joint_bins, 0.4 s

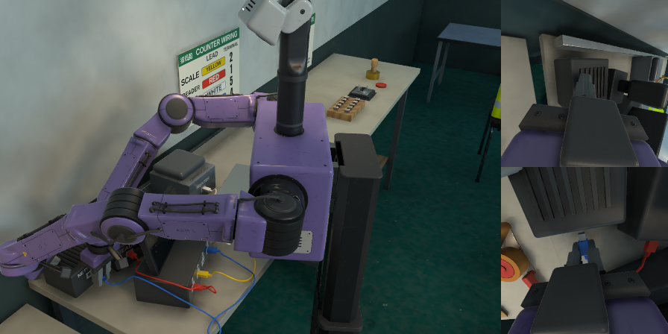R joints 100 -12 44 66 -52 -62 113, 533 53 50, 17 -8 -98, -43 -90 0, 16. L joints 95 1 15 42 57 -66 -34, 657 46 100, 6 -72 -69, -51 -62 60, 0. Torso joints 848. Base. Camera 73 990 992, 5 -85 -52, -100 -7 1

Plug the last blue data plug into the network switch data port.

124 127 126 121 127 129 125 0 128 128 128 128 128 128 128 0 128 128 128 128
